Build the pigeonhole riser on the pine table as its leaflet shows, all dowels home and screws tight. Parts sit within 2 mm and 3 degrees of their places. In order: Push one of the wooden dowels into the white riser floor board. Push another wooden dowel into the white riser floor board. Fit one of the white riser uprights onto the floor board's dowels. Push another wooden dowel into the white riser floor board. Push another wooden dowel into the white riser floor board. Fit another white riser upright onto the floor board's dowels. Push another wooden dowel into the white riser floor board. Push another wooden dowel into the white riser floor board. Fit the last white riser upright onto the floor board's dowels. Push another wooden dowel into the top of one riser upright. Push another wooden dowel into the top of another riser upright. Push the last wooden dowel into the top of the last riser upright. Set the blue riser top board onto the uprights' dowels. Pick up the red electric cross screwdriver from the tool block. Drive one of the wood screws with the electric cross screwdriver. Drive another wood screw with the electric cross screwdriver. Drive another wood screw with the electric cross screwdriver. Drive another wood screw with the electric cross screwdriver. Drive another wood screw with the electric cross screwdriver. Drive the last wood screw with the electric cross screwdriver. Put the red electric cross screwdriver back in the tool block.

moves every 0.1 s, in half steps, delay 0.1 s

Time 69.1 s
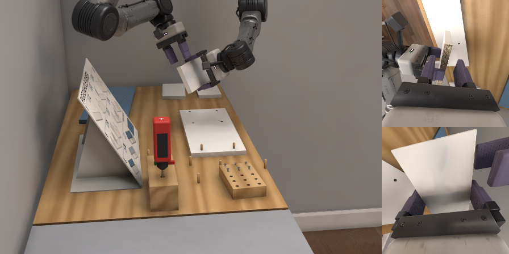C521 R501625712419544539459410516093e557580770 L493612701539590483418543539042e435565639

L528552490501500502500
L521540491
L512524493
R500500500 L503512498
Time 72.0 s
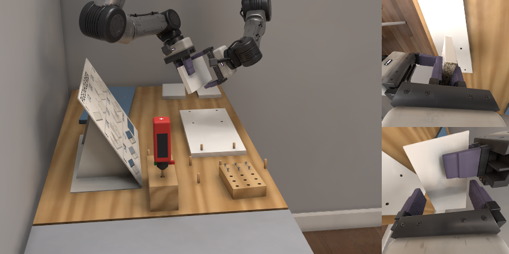C521 R508621708420547538456412517094e562580767 L498623698537591483419541542016e440567638

R550512402471510460460e529492424 L518540404518552514500
R547518394467510455460 L517542405520554515500
R548522393466510453460 L518544404521554514500
R548520393466510453460 L520542403521554514500
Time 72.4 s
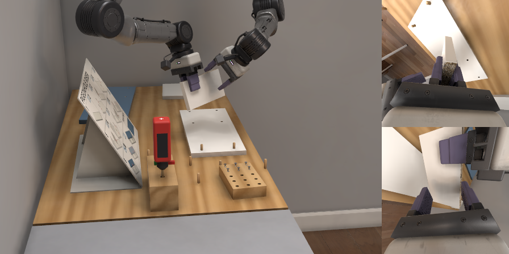C521 R518624688438572531437431537059e569578752 L501632679522596485436526572016e439563630

R548520390466510453460 L520544405520556515500
R550518392467510455460e504478428 L521542410518554514500
R546516397467508458500 L520538415518550514500
R535514416473506465500 L514530428516542510500
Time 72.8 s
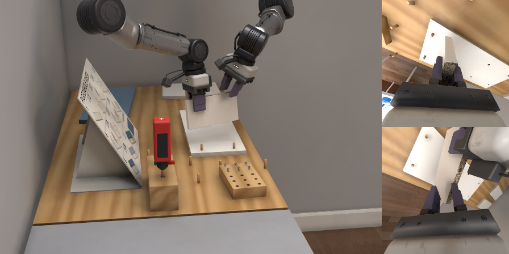C521 R528629665468594514424466555023e572573735 L505642660508599493468509594016e441559623

R528510442480506475500 L513522449511530507500e507498492
R515506470489504486500 L506512472505516503500
R505502491 L503504490503506500500
L500500497500502500500
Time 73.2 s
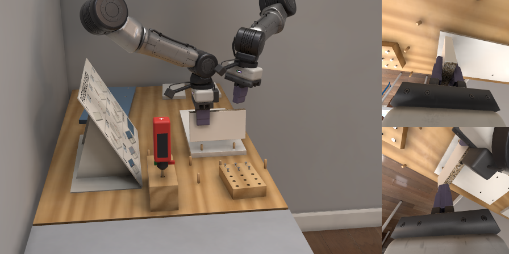C521 R534631652486599500422489562000e572570727 L507647648501600501491499600016e443558621

R500500500
hold
hold
hold
R500504500 L503506500
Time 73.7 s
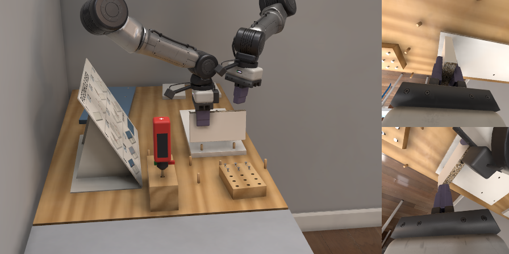C521 R534631652487599499422490562000e572570726 L507647648501600501492499600016e443558620

R501510502 L503512500
R501520502 L502514499
R500526500 L500514497
R497528500 L502514499
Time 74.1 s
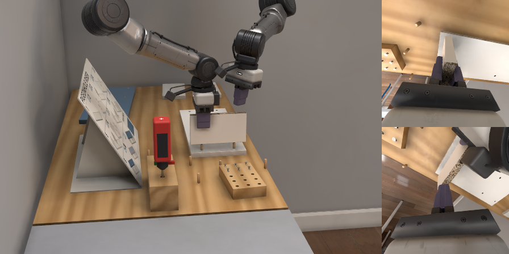C521 R535633652487599499422490562000e572570726 L508649648501600501492499600016e444559621

R500526500 L500512500
R500522500 L500508500
R502514499
hold
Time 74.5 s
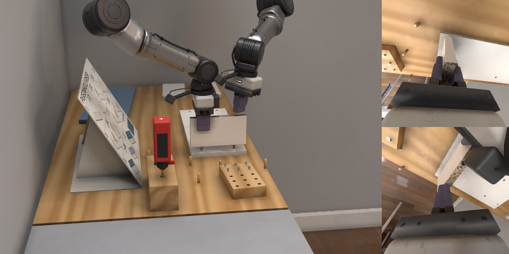C521 R534639652487599499422490562000e570570726 L508651648501600501491499600016e445560622

R501502502
hold
hold
R503500500
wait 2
R503498500
hold
R503500500
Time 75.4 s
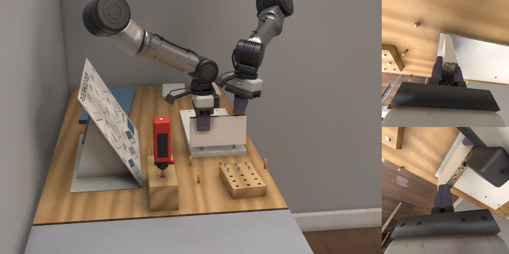C521 R534639652487599499422490562000e570570725 L508651648501600501491499600016e445560622

hold
hold
R501502502 L502508499
R501506502
R501514502 L502512499
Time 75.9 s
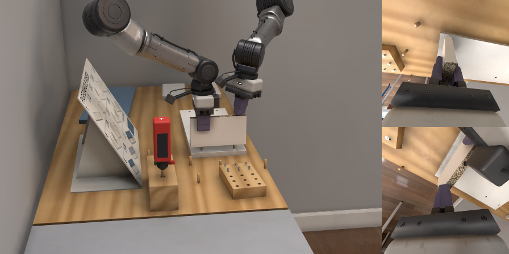C521 R535640652487599499422490562000e570570725 L508651648501600501491499600016e445560622

R502518503 L499516498
R501524504 L499522498
R501530507 L496528498
R501534507 L496534498
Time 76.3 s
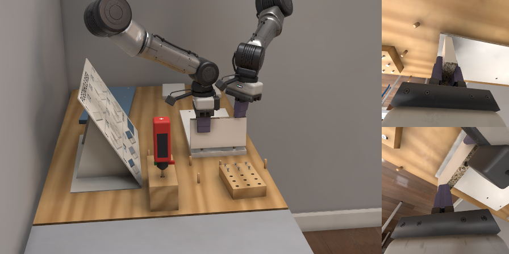C521 R535642652487599499422490562000e569570725 L508652648500600501491499600016e446560622

R502538509 L494536499
R503538510 L493534498
R503540510 L493534498
R503540513 L492534499
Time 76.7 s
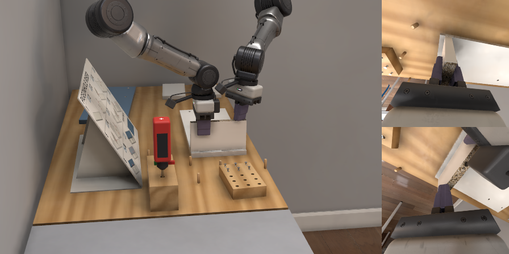C521 R535644652487599499422490562000e568570724 L508654648501600501491499600016e446561623

L492534499
hold
L492530499
R502528509 L494522499
R502518506 L497514500
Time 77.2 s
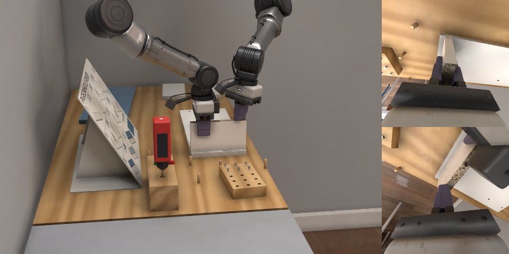C521 R535644652488599500422490562000e568570724 L508655648501600501491499600016e446561623

R501516504 L499512498
hold
hold
R501510504
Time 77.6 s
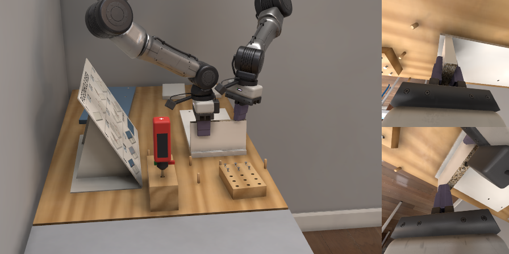C521 R535644652487599500422490562000e568570724 L508655648501600501491499600016e446561623

R501500504e495502507
R501486502e499502508 L500510500
R499472498 L500510500500500500518
R499470496 L500508500
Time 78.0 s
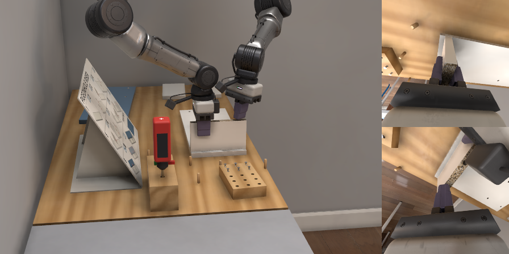C521 R535642652487599500422490562000e568571725 L508655648501600501491499600016e446561623

R502478499
hold
hold
L501504502
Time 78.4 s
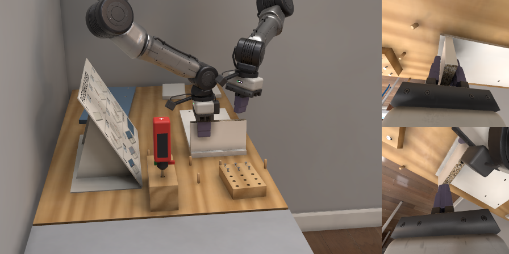C521 R535638652487599499422490562000e570571726 L508656647501600501491499600027e446561623

hold
hold
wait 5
R497502500
hold
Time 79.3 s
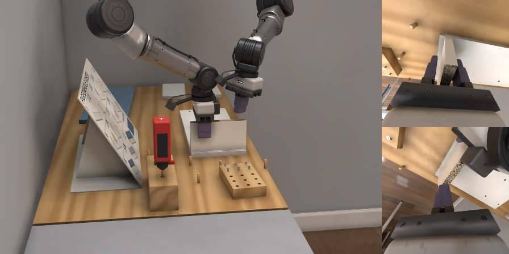C521 R535638652487599499422490562000e570570726 L508656648501600501491499600034e447561623

hold
hold
R494502515500508500540 L500488500
R488504533499518498540 L497472500
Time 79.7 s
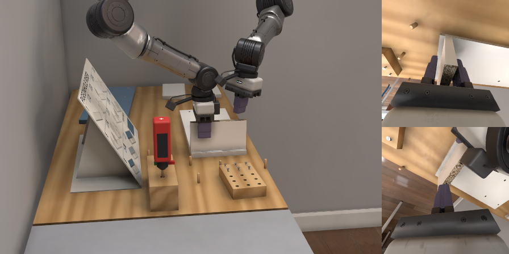C521 R534639652487599499422490562000e570570726 L508656648501600501491499600034e447561623

R481510563499532498540 L499452498
R474514587497546500540 L496438501500500500486e476478483
R468518602497556500540 L478426507e462470481
R462516607494558499540 L451428518e448462483
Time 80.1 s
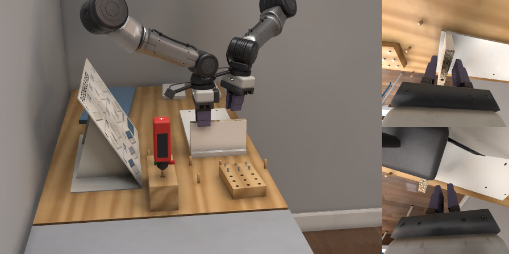C521 R530641666488599501441492581017e573572733 L507644648502600501491499600034e443558620

R460516608496560501540 L426452526
R463514611497560500540 L412486534
R464514613497560500540e520502551 L412528534501500502500
R462514614497560500540 L423560525
